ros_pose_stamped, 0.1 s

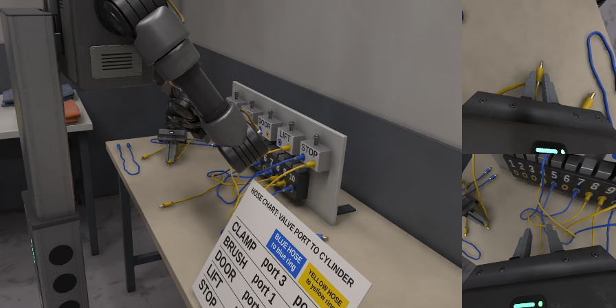R 400 21 195, 56 32 -76, 50 -87 0, 30. L 378 329 16, -32 -44 -84, -80 59 0, 13. Base. Camera -240 -1161 687, 48 80 -37, 86 -51 3
right_pose: {position: {x: 0.3997, y: 0.0205, z: 0.1954}, orientation: {x: -0.907, y: -0.242, z: -0.332, w: 0.091}}
right_gripper: {position: 0.0296}
left_pose: {position: {x: 0.3779, y: 0.3293, z: 0.0161}, orientation: {x: 0.432, y: -0.857, z: 0.128, w: 0.251}}
left_gripper: {position: 0.0131}
base: {forward: 0.0000, left: 0.0000, turn_left: 0.000}

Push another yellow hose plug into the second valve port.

right_pose: {position: {x: 0.3995, y: 0.0207, z: 0.1955}, orientation: {x: -0.907, y: -0.242, z: -0.332, w: 0.091}}
left_pose: {position: {x: 0.3793, y: 0.3295, z: 0.0460}, orientation: {x: 0.439, y: -0.853, z: 0.131, w: 0.250}}
left_gripper: {position: 0.0000}
base: {forward: 0.0001, left: 0.0000, turn_left: 0.000}
